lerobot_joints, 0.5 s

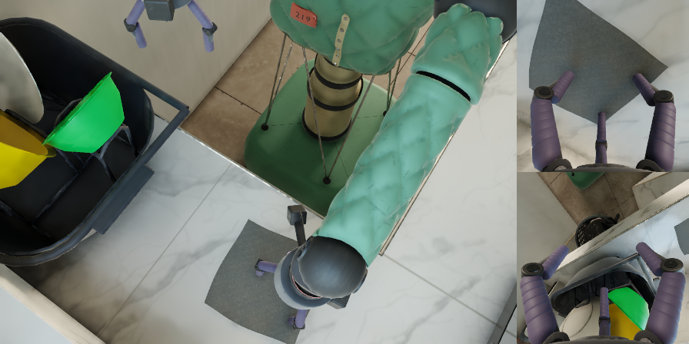R joints -20 18 15 86 -20 69 28, 518 -80 1168, 0 0 -100, 0 100 0, 102. L joints 8 59 2 51 -11 65 64, 709 254 965, 2 -17 -99, -93 36 -8, 92. Torso joints 278. Camera 861 302 1787, -32 -23 -92, -56 83 -1
{"right_j1.pos": -19.6, "right_j2.pos": 18.5, "right_j3.pos": 14.8, "right_j4.pos": 86.1, "right_j5.pos": -20.3, "right_j6.pos": 68.8, "right_j7.pos": 28.4, "right_grip.pos": 100, "left_j1.pos": 8.5, "left_j2.pos": 59.1, "left_j3.pos": 2.2, "left_j4.pos": 51.0, "left_j5.pos": -11.0, "left_j6.pos": 65.1, "left_j7.pos": 63.9, "left_grip.pos": 90, "t1.pos": 278.4}

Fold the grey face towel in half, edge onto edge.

{"right_j1.pos": -25.4, "right_j2.pos": 25.3, "right_j3.pos": 15.1, "right_j4.pos": 80.4, "right_j5.pos": -14.3, "right_j6.pos": 65.7, "right_j7.pos": 29.6, "right_grip.pos": 60, "left_j1.pos": 9.3, "left_j2.pos": 51.7, "left_j3.pos": 4.2, "left_j4.pos": 58.3, "left_j5.pos": -7.2, "left_j6.pos": 62.3, "left_j7.pos": 61.4, "left_grip.pos": 80, "t1.pos": 278.4}
